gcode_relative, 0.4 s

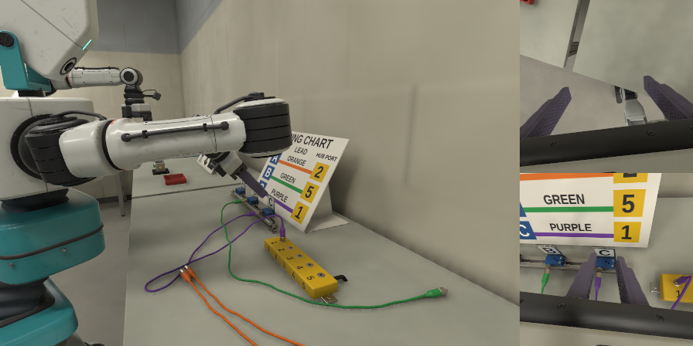R 516 -243 124, 67 -18 -72, -46 -86 -21, 34. L 428 258 218, 0 0 -100, 0 -100 0, 128. Base. Camera -101 -761 363, 75 62 -23, 63 -77 -2

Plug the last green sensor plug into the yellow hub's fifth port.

T1 G91 G1 X-13.5 Y-91.3 Z8.4 A-2.5 B-0.3 C-0.6 S34.1
